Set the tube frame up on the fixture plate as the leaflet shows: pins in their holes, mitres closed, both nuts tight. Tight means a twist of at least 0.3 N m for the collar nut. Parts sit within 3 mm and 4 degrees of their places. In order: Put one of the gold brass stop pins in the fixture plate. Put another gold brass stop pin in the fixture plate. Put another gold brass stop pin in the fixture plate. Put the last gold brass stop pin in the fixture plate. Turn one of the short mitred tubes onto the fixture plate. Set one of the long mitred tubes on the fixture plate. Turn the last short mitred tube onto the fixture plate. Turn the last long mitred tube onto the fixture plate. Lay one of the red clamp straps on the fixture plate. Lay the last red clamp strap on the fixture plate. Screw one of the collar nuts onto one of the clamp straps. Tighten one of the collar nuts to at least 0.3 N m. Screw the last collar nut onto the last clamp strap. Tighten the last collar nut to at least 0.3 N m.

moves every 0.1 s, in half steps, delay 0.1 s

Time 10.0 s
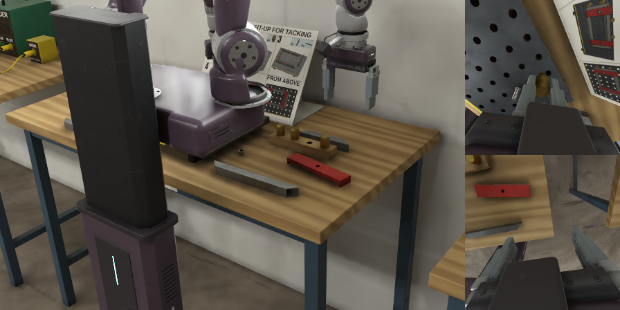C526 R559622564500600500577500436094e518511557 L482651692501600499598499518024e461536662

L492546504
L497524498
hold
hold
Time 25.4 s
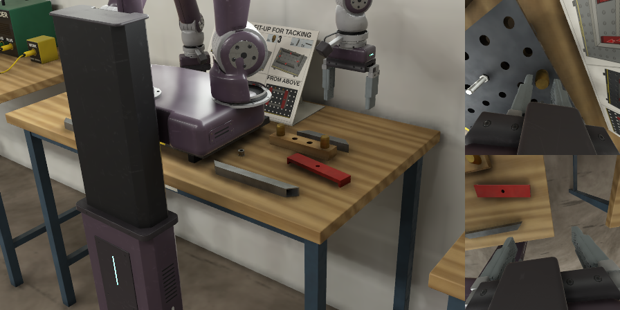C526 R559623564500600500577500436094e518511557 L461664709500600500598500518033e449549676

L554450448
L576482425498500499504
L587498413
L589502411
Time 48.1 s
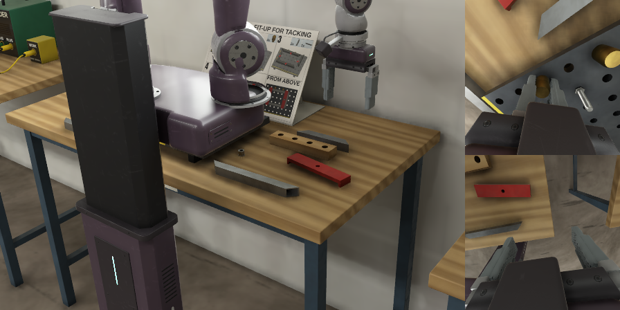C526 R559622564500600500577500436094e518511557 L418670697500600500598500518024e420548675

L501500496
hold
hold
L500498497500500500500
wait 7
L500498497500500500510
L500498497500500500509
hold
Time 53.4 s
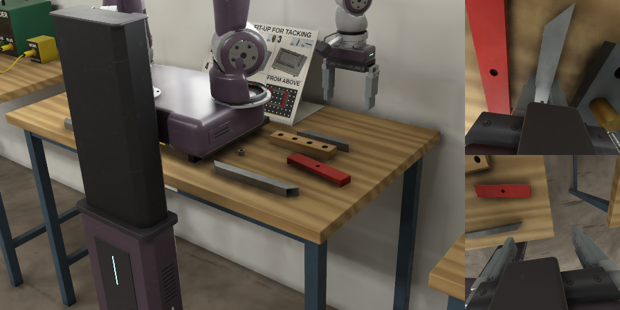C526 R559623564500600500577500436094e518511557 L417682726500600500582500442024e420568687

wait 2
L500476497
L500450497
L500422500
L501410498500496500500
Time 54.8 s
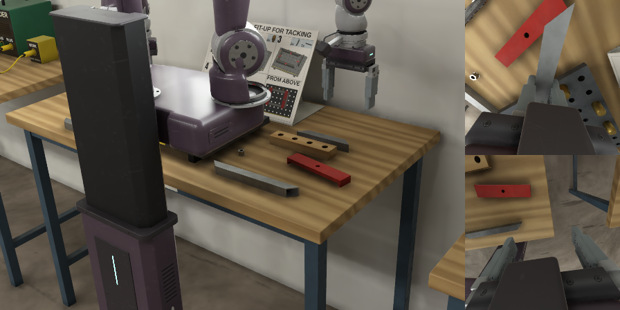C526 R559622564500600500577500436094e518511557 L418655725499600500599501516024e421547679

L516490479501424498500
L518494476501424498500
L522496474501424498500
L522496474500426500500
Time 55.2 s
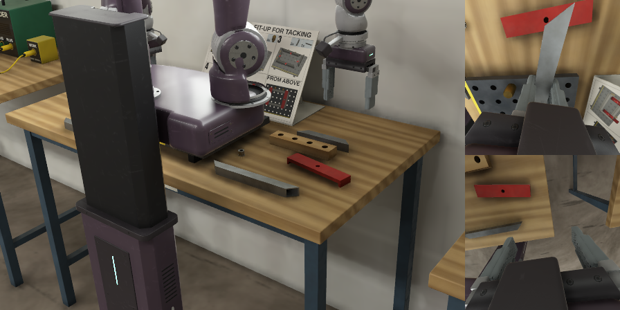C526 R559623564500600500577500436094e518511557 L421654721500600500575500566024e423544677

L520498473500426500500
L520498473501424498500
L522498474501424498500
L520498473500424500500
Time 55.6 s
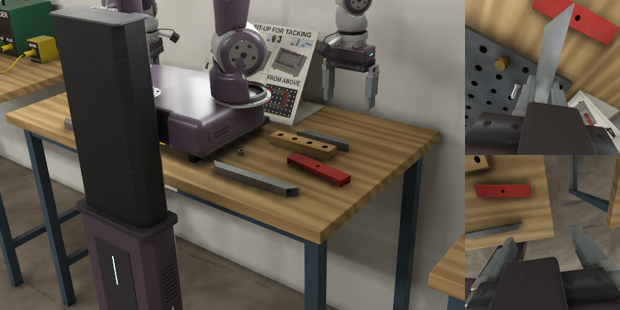C526 R559623564500600500577500436094e518511557 L426654716500600500528500596024e426542675

L522498474500424500500
L522498474500426500500
L520498473500426500500
L520498473500424500500
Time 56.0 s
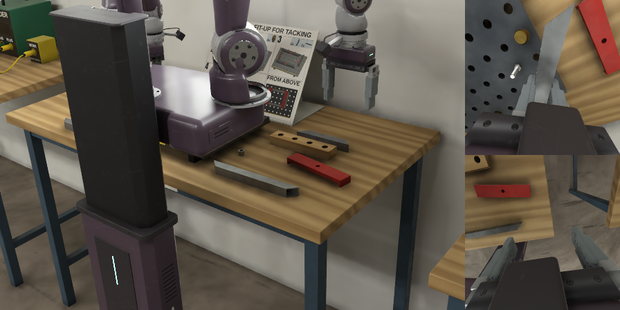C526 R559623564500600500577500436094e518511557 L430654711500600500473500596024e429540673

L519498474501428498500
L516500479501434498500
L509506484500450500500
L504508495500468500500
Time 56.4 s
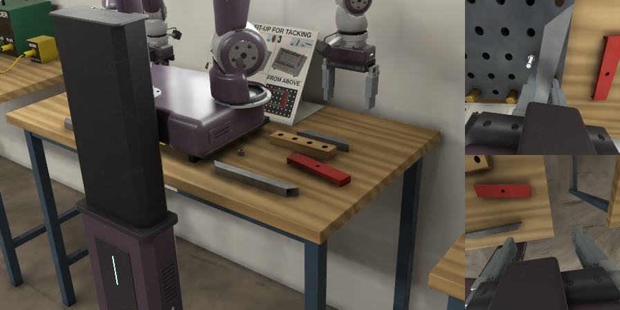C526 R559623564500600500577500436094e518511557 L434655706501600500430500571024e431539671

L500504497500486500500
hold
hold
L500496497499500502500
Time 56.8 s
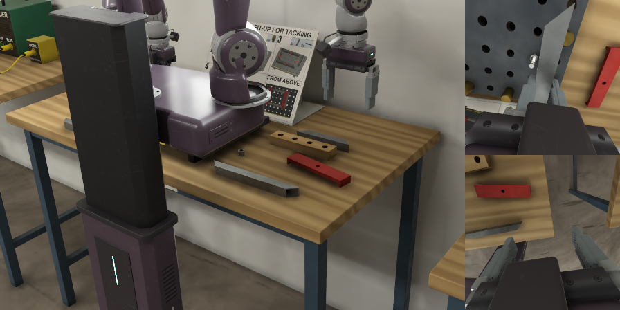C526 R559623564500600500577500436094e518511557 L434656706500600500423500564024e431540671

hold
hold
L500508500500500500500
L500520500
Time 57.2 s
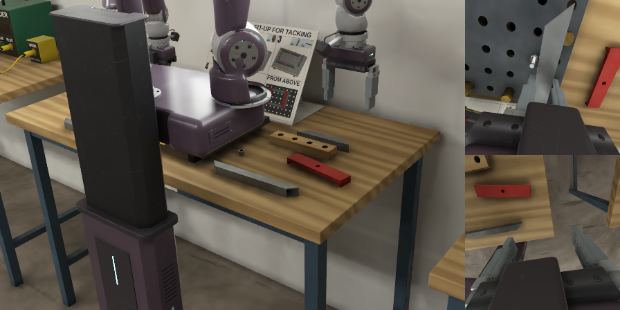C526 R559623564500600500577500436094e518511557 L434657706500600500423500564024e432540672

L500534497
L500540497
L498536496
L497524498
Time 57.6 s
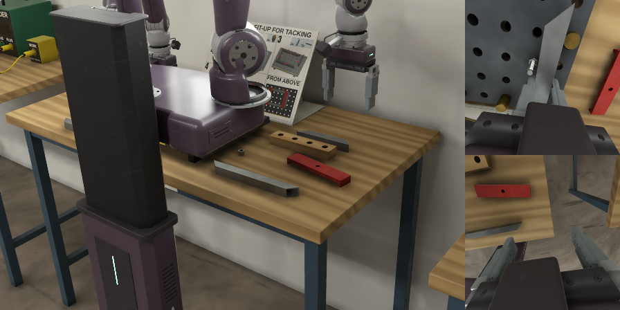C526 R559623564500600500577500436094e518511557 L434665706500600499423500564024e432545675

L497516500
L498514499
L498510499
L498506499
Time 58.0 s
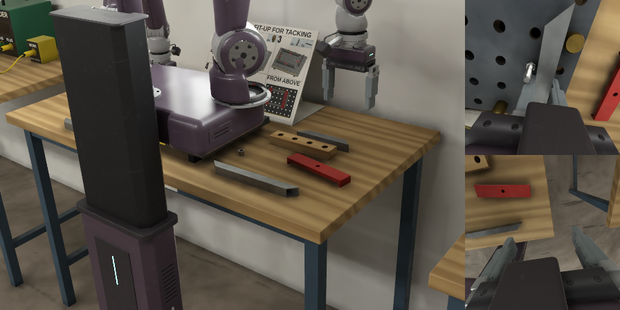C526 R559623564500600500577500436094e518511557 L434669707500600499423500564024e432549677

L500504497
L500504497
hold
L498498496500498500500
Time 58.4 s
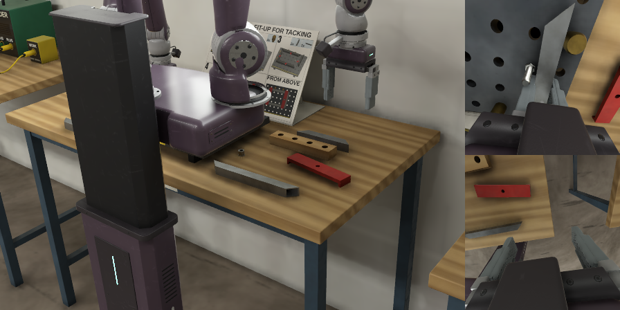C526 R559623564500600500577500436094e518511557 L434670707500600500423500564024e432551678

hold
hold
L498498499
L499498502
hold
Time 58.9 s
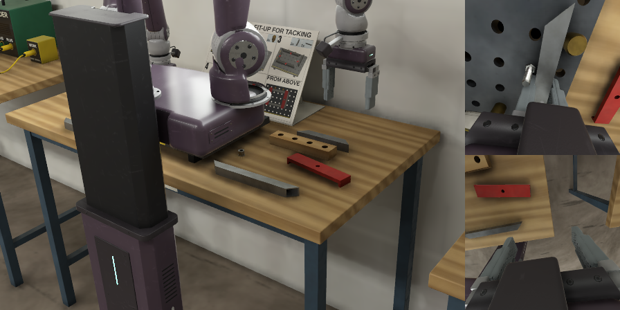C526 R559623564500600500577500436094e518511557 L434670707500600500422500563024e432551678

hold
hold
L498500499500500500510
L498500499500500500508
hold
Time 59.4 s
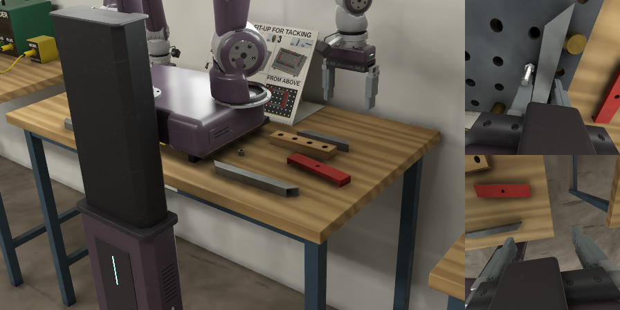C526 R559623564500600500577500436094e518511557 L434671707500600500422500563034e432551678

hold
L500496497
L500478497
L500458497500504500500
L494434495500520500500
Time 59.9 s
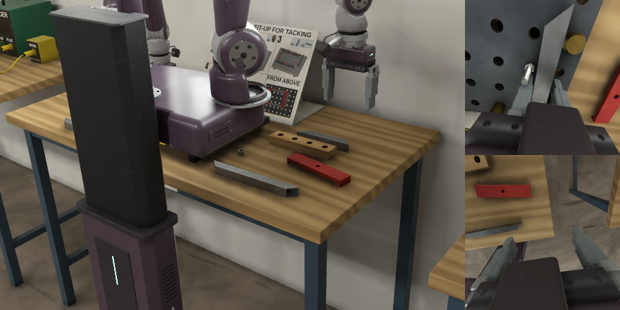C526 R559623564500600500577500436094e518511557 L434669707500600500422500563032e432550677

L484424488500536500513
L456444465500552500500
L428476439500564500500
L411496426497568500500
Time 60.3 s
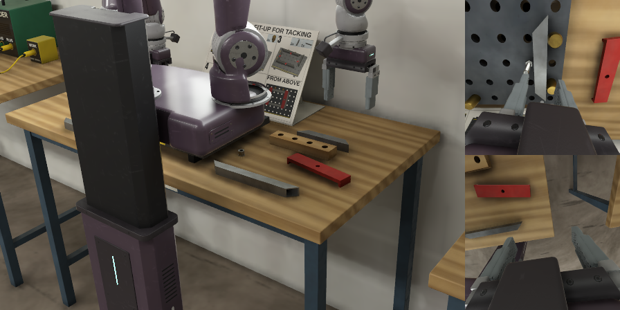C526 R559623564500600500577500436094e518511557 L430656704500600501440500580045e428538670

L406500425497568500500
L406502425499568502500
L406502422499568502500
L407502421499566502500
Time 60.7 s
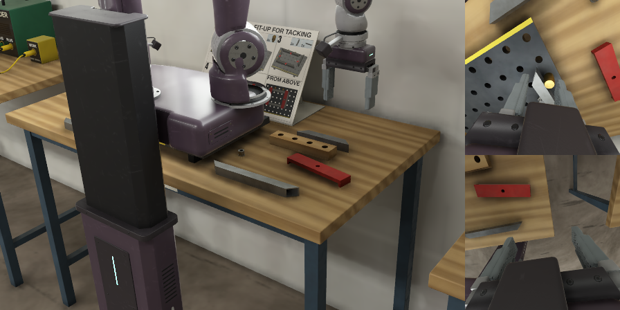C526 R559622564500600500577500436094e518511557 L411656689501600500485500599045e416534664

L407502423499566502500
L411508426499568502500
L419518432499568502500
L446542455499562504500
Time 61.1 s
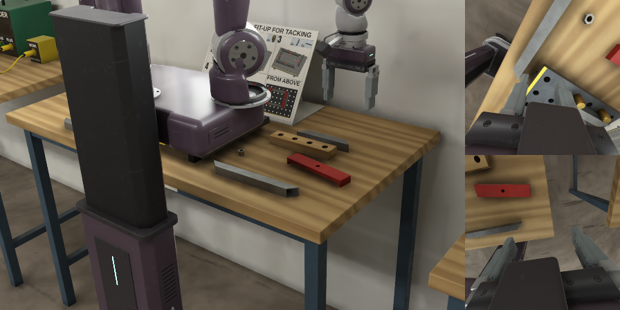C526 R559623564500600500577500436094e518511557 L392657673502600501533499594045e401534656

L477564478499552504500
L495562494499530502500
L500544497
L500522497500502500500
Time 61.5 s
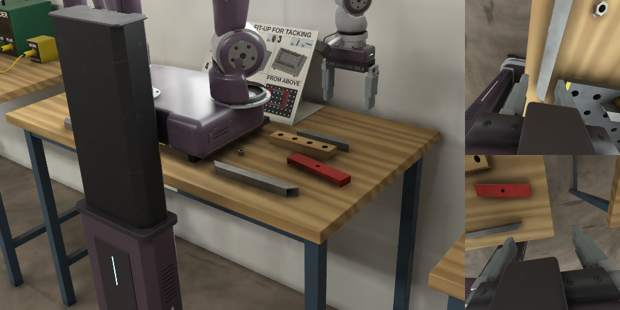C526 R558622564500600500577500436094e518511557 L385668668501600500564500577045e392543658

hold
hold
hold
hold
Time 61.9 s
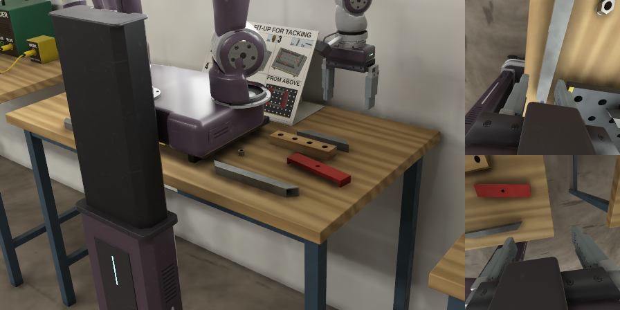C526 R559622564500600500577500436094e518511557 L385671667501600500565500576045e391545659

hold
L502500501
L502500501
L502500501
hold
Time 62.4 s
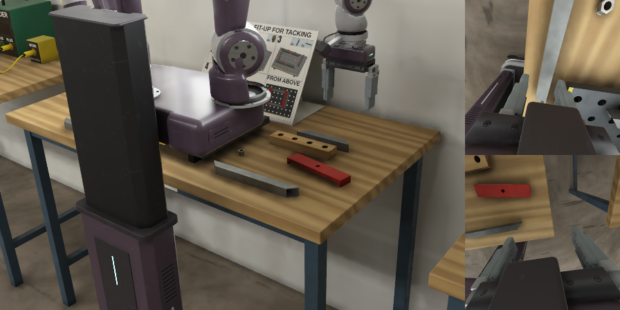C526 R559622564500600500577500436094e518511557 L385671668501600500565500576045e391545659

hold
hold
L488508513502500501491
L477520528
L472530534
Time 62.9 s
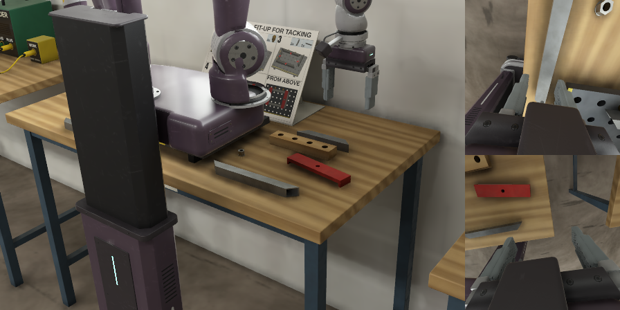C526 R559622564500600500577500436094e518511557 L384672669500600500565500576045e391546660

L470532533
L482534521
L493532510
L500522500
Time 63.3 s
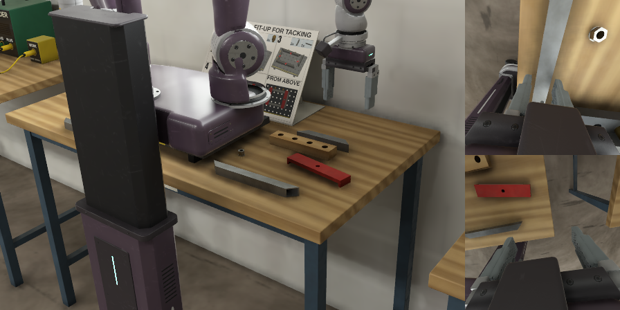C526 R558622564500600500577500436094e518511557 L378679675500600500565500576036e387554664

L501508498
L501502498
L501500498
hold
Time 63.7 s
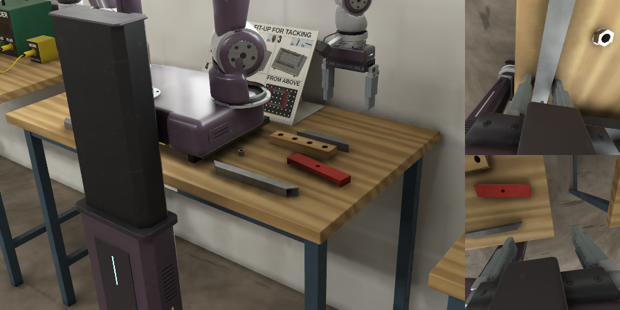C526 R559622564500600500577500436094e518511557 L378682676500600500565500576036e387557665

L501498498500500500463
hold
hold
hold
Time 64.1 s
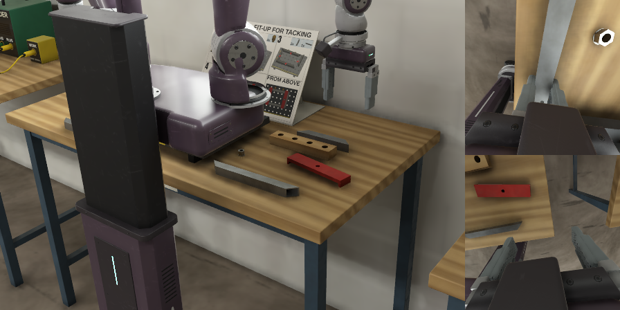C526 R559622564500600500577500436094e518511557 L378682676500600500565500576024e387557665

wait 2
L501476498
L500452500
L499426502
L500408500
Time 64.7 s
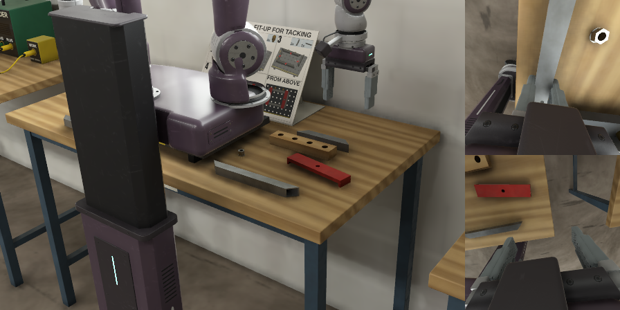C526 R558622564500600500577500436094e518511557 L378678676500600500565500576024e388553663

L501398498
L512398501
L552428511
L593462519
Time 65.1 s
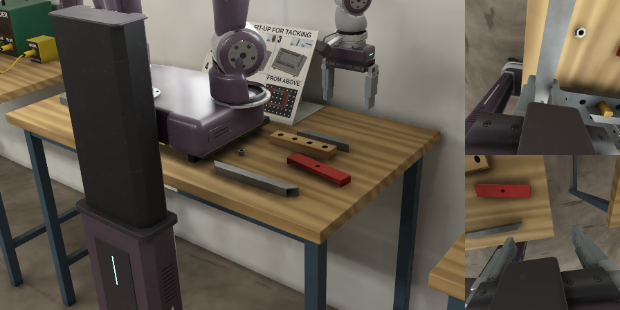C526 R558622564500600500577500436094e518511557 L379658676500600501565499576024e394536656

L618486523500500500500
L624494525
L626498524
L625498523
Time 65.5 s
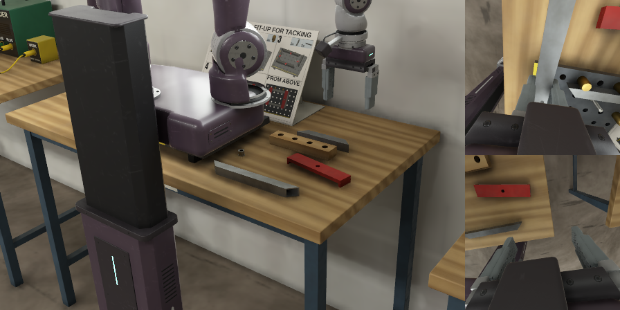C526 R559622564500600500577500436094e518511557 L401654680499600500564501577024e410532658

L625498523
L625498523
L625496523
L624498525502498497500
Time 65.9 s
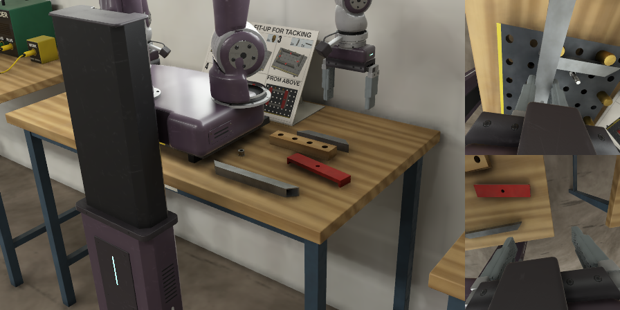C526 R559622564500600500577500436094e518511557 L427654685499600500564501577024e427532661

L624498525
L622498524
L618498523
L606500519
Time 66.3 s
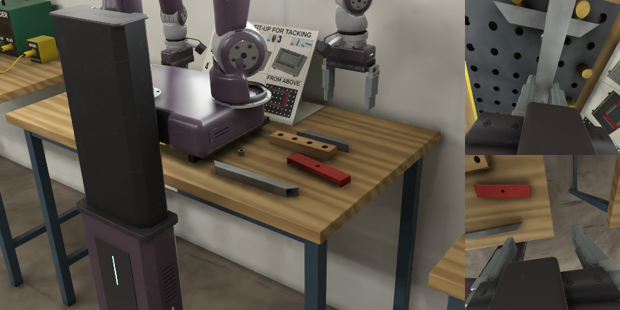C526 R559623564500600500577500436094e518511557 L453654691499600500563501577024e444535662

L575504513
L542508507
L518506503
hold
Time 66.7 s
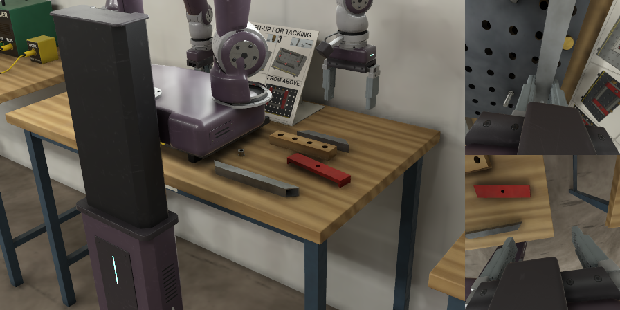C526 R559623564500600500577500436094e518511557 L469656694499600500564500577024e453539663

L499496502500500500500
hold
hold
hold
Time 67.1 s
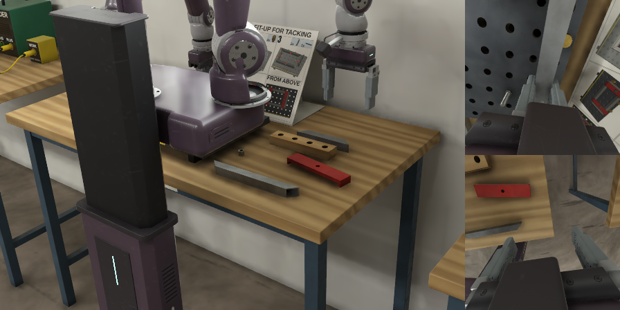C526 R559623564500600500577500436094e518511557 L470657694500600500563500577024e454540664

hold
L498496496
L495496496
hold
L498494499
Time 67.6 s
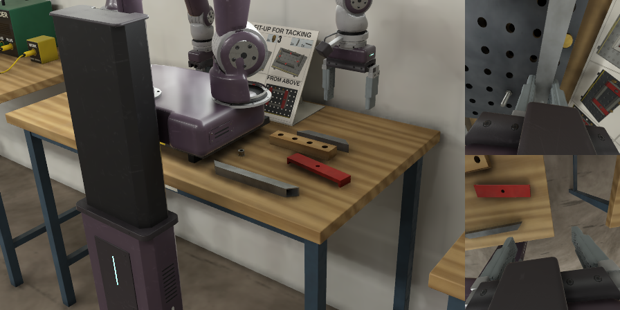C526 R559623564500600500577500436094e518511557 L469657694500600500564500577024e454540664

hold
hold
L498506499
L498520496
L498534496
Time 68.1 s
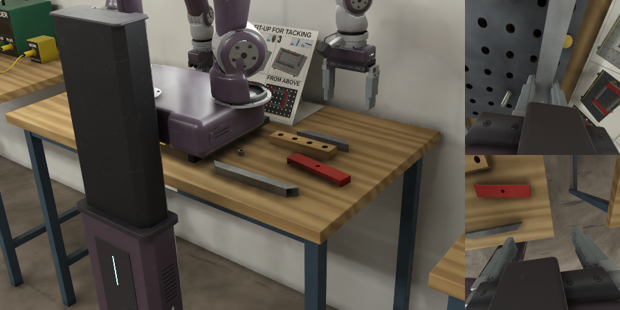C526 R559623564500600500577500436094e518511557 L469657694500600500564500577024e454540664

L498540499
L497532500
L496522502
L494514505
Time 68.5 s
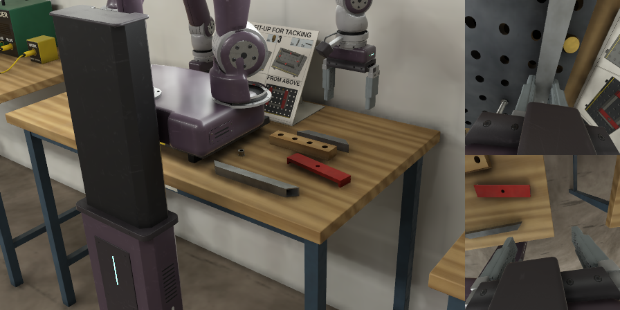C526 R559623564500600500577500436094e518511557 L469666694499600500564501577024e455546667

L494512505
L496508502
L497506500500500500500
L498504499
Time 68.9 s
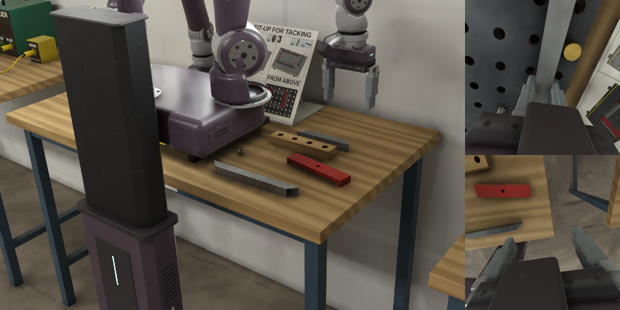C526 R559623564500600500577500436094e518511557 L469669695500600500564500577024e456549669

L498502499
L498500499
hold
hold
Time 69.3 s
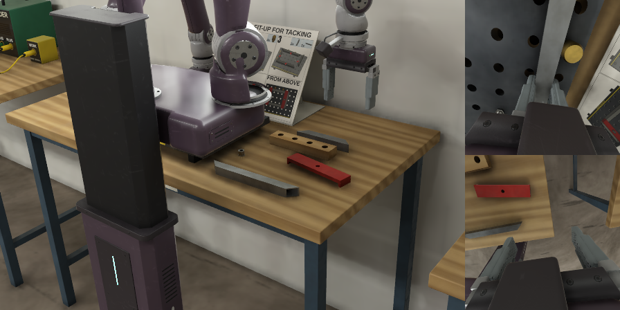C526 R559623564500600500577500436094e518511557 L468671695500600500563500577024e456551670

L500498497500500500510
L500498497500500500508
hold
L498498499
hold
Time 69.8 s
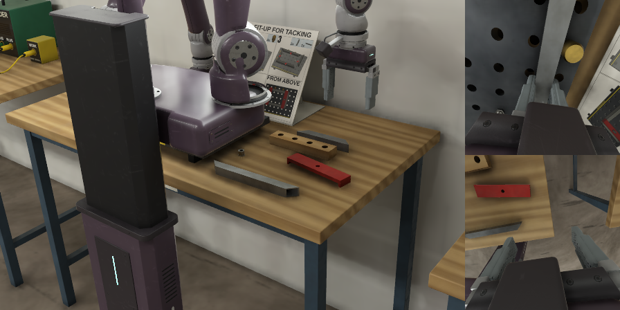C526 R559623564500600500577500436094e518511557 L468671695500600500563500577032e456551670

hold
R499500502500502500500 L498496499
R495506516500508500500 L498476499
R494512535500518500500 L498454499500502500500
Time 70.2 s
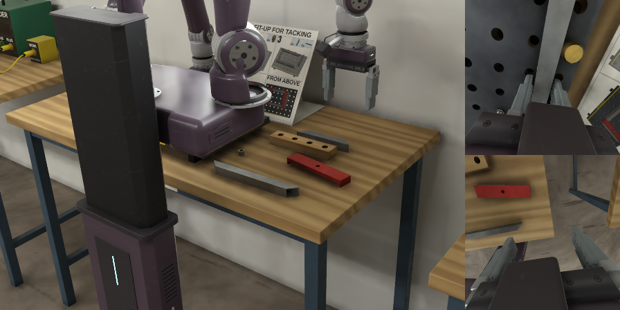C526 R559623564500600500576500435094e518511557 L468670695500600500563500577032e456551670

R490522560500530500500 L490430500500522500500
R488532583501542498460 L473416502498544499500
R484538598501548498460 L436430512498560499500
R484540605501550498460 L398452519499568502500
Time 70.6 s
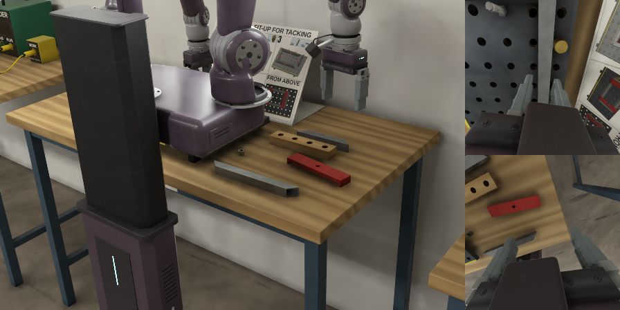C526 R557629579500600499558499419076e522513563 L465655696501600500578499562032e451540665

R483540607501552498485 L377466521499570502500
R483540607503554500500 L376468520499570502500
R483542607503554500500 L382470517500568503500
R485542606503552500500 L394472515500564503500
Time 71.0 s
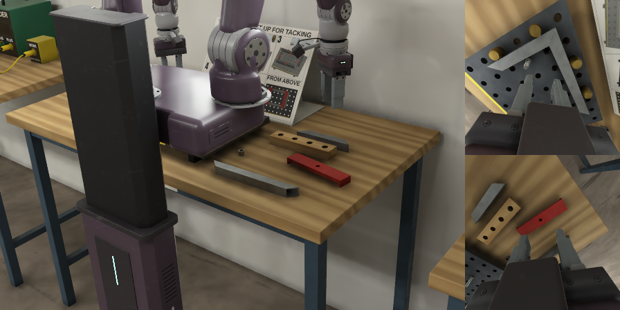C526 R554637601500600498524498403046e528519577 L441648700501600500599499516032e436533664

R485542606503552500500 L417478511500548503500
R485542606504552498500 L444486508500532503500
R485542606504552498500 L470494503498516503500
R487544605503554500500
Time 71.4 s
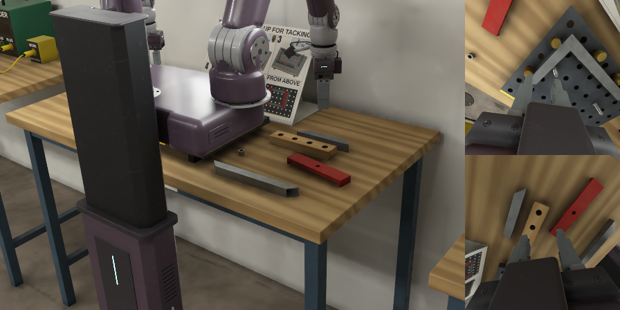C526 R552646624500600498486498401046e530529594 L426644703501600500599499485032e426530663

R487552598503556500500
R489564582503556500500 L500498497502500501500
R493574550504550498500
R497576518504540498500
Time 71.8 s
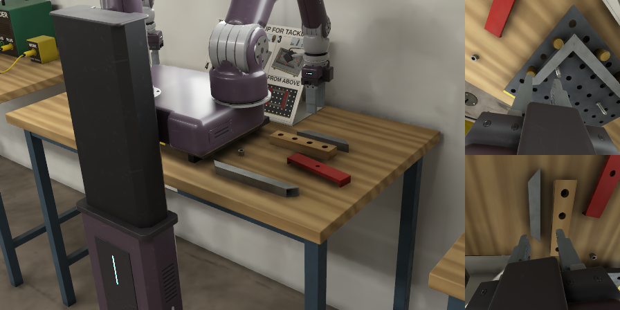C526 R549658644500600498448499414046e530543609 L425644703500600500599500484032e426531663

R500562500503524500500 L501496496
R500544497
R500522497
R500508497
